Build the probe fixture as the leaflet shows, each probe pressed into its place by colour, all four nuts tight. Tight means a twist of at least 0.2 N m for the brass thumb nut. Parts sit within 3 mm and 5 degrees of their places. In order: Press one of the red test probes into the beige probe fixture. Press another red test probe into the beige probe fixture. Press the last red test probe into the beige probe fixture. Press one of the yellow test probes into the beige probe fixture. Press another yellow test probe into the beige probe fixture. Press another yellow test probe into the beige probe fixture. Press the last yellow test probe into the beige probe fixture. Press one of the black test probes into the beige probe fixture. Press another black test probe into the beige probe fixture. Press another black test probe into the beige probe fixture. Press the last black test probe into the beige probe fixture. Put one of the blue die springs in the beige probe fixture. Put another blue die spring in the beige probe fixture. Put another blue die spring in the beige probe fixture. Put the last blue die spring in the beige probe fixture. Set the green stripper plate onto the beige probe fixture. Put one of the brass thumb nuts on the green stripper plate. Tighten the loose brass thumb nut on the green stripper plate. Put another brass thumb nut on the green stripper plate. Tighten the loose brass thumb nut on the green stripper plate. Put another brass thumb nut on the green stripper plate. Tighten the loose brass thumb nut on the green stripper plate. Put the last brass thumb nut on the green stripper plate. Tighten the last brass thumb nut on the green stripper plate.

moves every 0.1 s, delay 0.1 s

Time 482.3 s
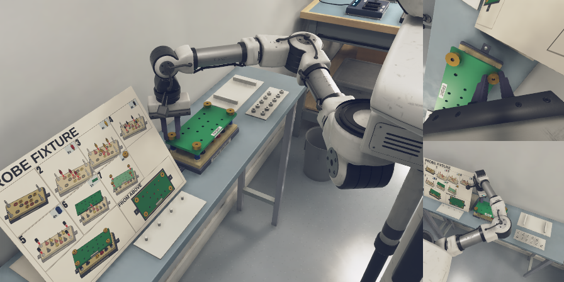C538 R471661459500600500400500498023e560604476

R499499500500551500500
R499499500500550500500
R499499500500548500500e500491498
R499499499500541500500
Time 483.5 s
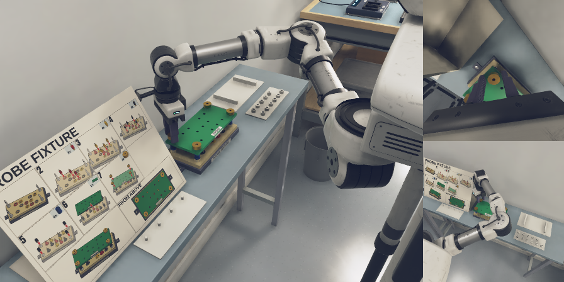C538 R471661459500600500453500588035e560597474

R500500500500488500500
R500500500500480500500
R501500500500474500500
R501501500500466500500
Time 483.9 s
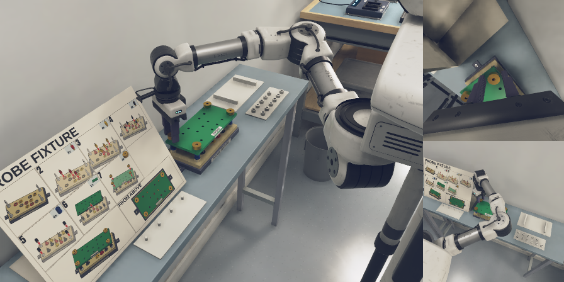C538 R471661459500600499437500578035e560599475

R501501500500458500500
R500500500500452500500e499512503
R500499500500450500500
R500500500501450500500
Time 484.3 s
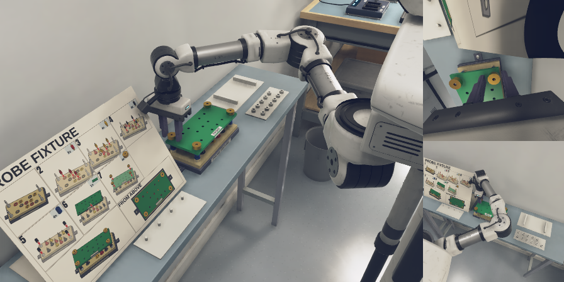C538 R471661459500600499404500528035e560603476

R500500501501450500500
R500500500500450500500
R499500501500450500500
R499500500500450500500
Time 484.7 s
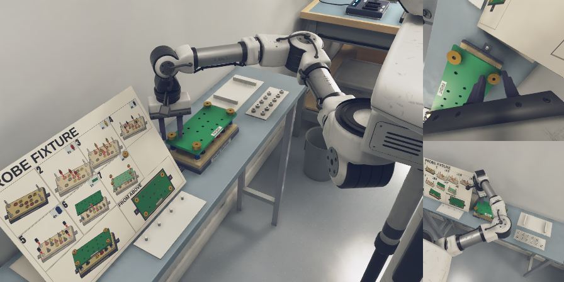C538 R471661459500600500409500459035e560606477

R500500500500450500500
R500500500500454500500e500510502
R500501500500460500500
R500501500500472500500
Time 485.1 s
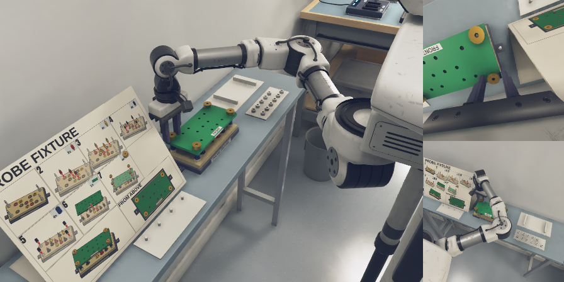C538 R471661459500600500454500411035e559609477

R500500500500487500500
hold
R500500500500500500500
hold
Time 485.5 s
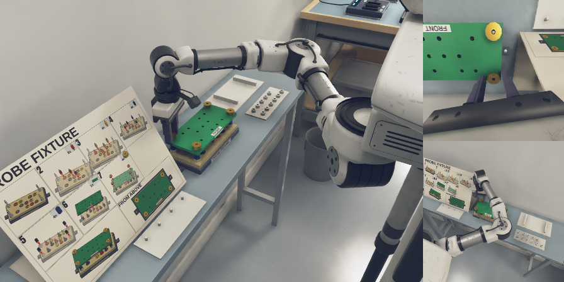C538 R471661459500600500471500404035e559610477

hold
R500500500500500500465
hold
hold
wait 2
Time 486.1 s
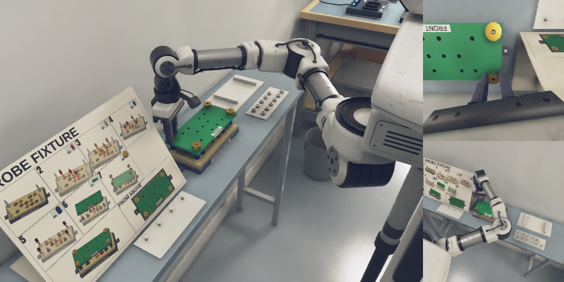C538 R471661459500600500471500404023e559610477

hold
R500500500500504500500
R500500500500512500500
R500500500500523500500
R500500500500535500500
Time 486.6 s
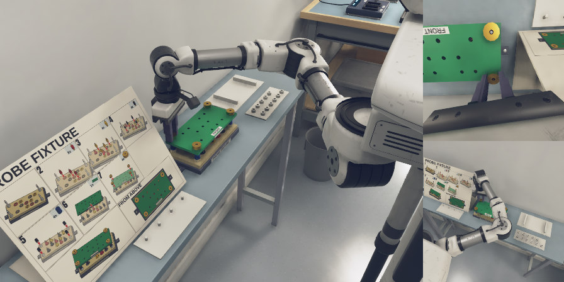C538 R471661459500600500461500408023e559609477

R500500500500544500500
R500499500500549500500
R500499500500550500500
R500499501500550500500
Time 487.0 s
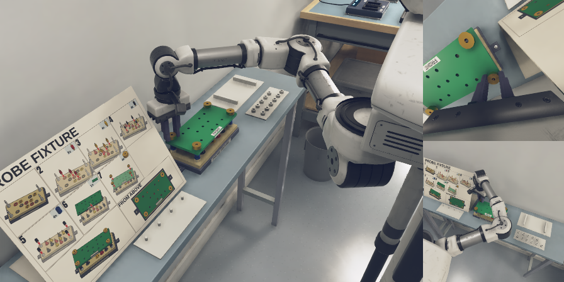C538 R471661459500600500414500448023e560606477

R500499501500550500500e500494499
R500499500500551500500
R500499500500551500500
R500499500500550500500
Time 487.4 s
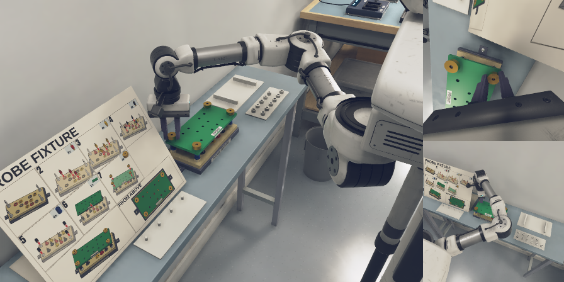C538 R471661459500600500401500517023e560603476

R500499500500549500500
R500499500500548500500
R500499500500542500500
R499499500500531500500
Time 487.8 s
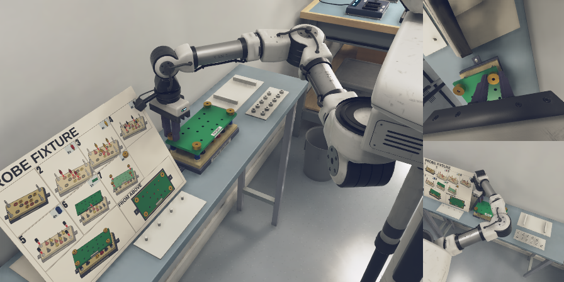C538 R471661459500600500434500575023e560598475

R499499500500519500515
R499499500500508500512
hold
hold
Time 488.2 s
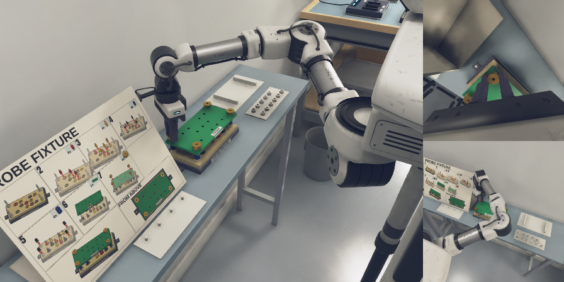C538 R471661459500600500453500588023e560597475

hold
hold
hold
hold
hold
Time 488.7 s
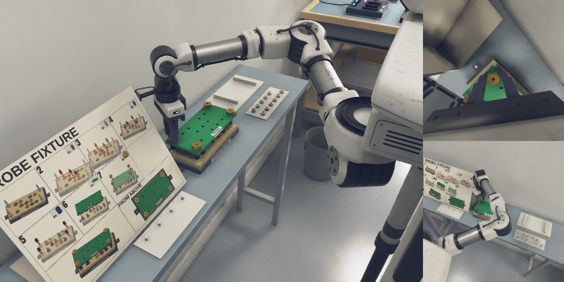C538 R471661459500600500453500588035e560597475

R501500500500500500500
R501500500500496500500
R500500500500488500500
R500501500500480500500e500508501
R500501500500474500500
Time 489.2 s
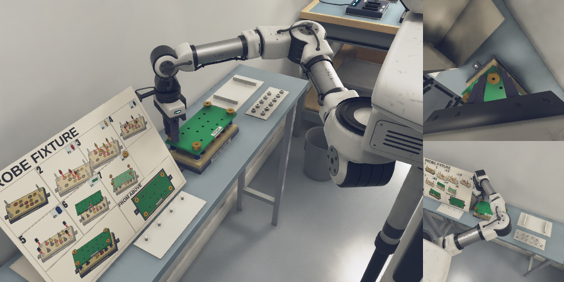C538 R471661459500600500444500583035e560598475

R501501500500466500500
R500499500500458500500
R500500500500452500500
R499501500500450500500
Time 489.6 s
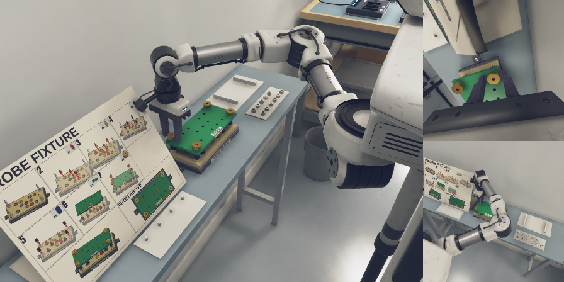C538 R471661459500600500410500545035e560602476

R500501500500450500500
R500500500500450500500
R501500500500450500500
R501500500500450500500
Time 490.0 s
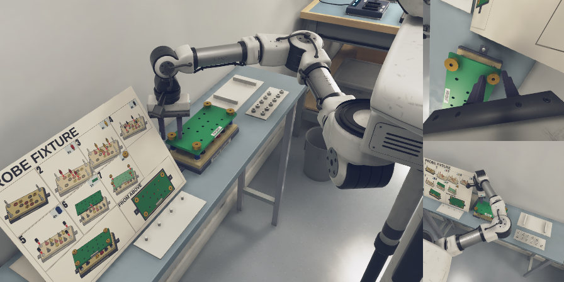C538 R471661459500600500403500476035e560605476

R500500500500450500500e499511502
R500500499500450500500
R499500499500454500500
R500500500500460500500
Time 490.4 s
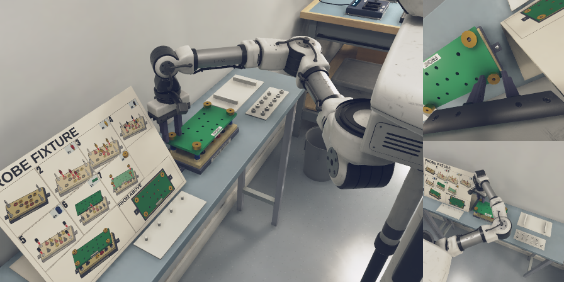C538 R471661459500600500442500419035e559609477

R500500501500473500500
R500500500500487500500
hold
hold
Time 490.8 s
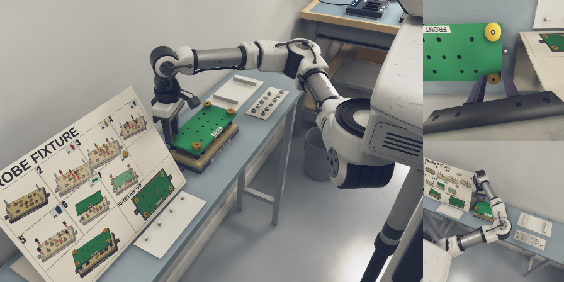C538 R471661459501600500471500404035e559610477

R500500500500500500465
hold
hold
hold
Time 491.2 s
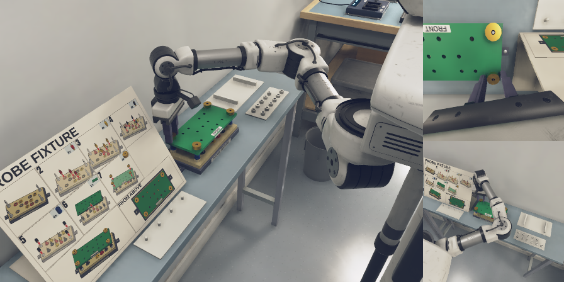C538 R471661459501600500471500404024e559610477

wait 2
R500500500500501500500
R500500500500508500500
R500499500500517500500
R500499500500530500500
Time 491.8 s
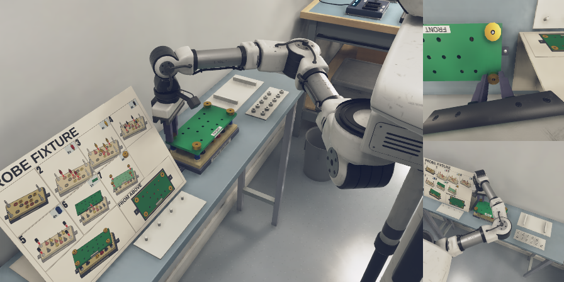C538 R471661459501600500464500407023e559609477

R500499501500540500500
R500499501500547500500
R500499501500549500500e501495499
R500499501500550500500
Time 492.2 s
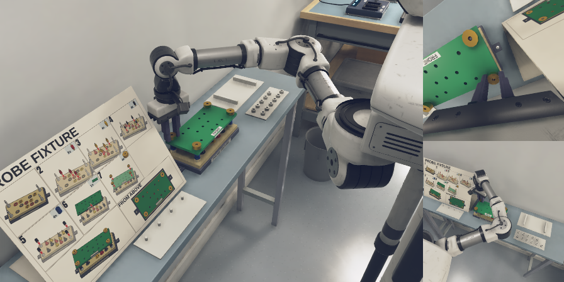C538 R471661459501600500419500441023e560607477

R500499500500550500500
R500499500501551500500
R499499500501551500500
R499499500500550500500
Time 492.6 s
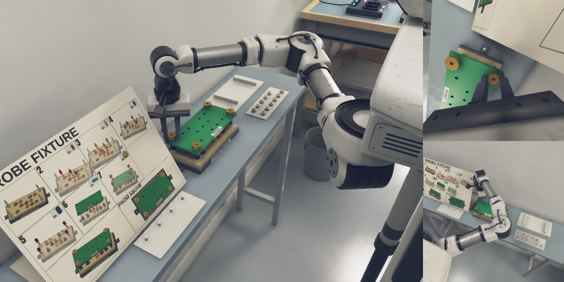C538 R471661459500600500400500508023e560603476

R499499500500550500500e500492499
R500499500500549500500
R500499500500546500500
R500499500500536500500
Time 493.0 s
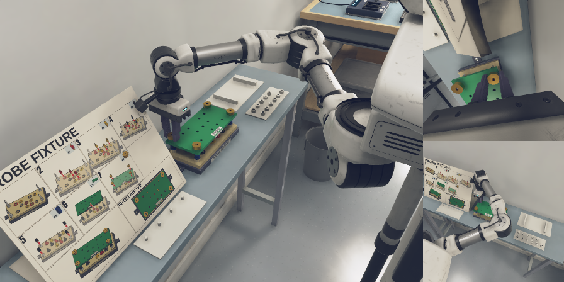C538 R471661459500600500428500570023e560599475

R500499500500525500515
R500499500500513500512
hold
hold
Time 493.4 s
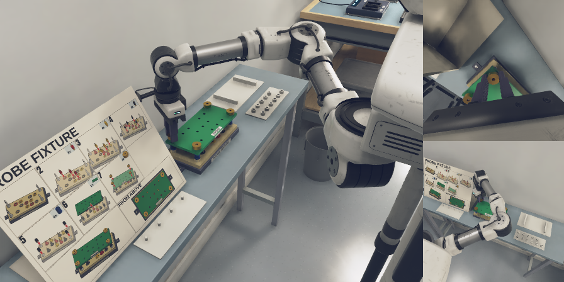C538 R471661459500600500453500588026e560598475

hold
hold
R500500500500499500500
R500500500500492500500
R500500500500484500500
